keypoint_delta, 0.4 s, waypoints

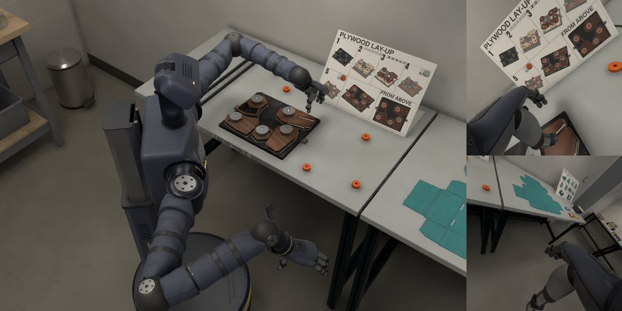R 141 1196 719, 0 100 0, 100 0 8, 96, tips 15 -12 123, 21 106 124, 4 106 125, -13 107 122, -28 104 102. L 269 1254 1477, -1 100 1, -65 0 -76, 60, tips 15 -9 124, 23 -84 125, 6 -85 125, -10 -41 65, -21 -39 60. Base. Camera 1351, -3 72 69, 100 4 0

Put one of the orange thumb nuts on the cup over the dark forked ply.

R500500500t500500500i500500500r500500500 L641499426486501509520500486i500500500m500500500r500500500l501500499 B500500500
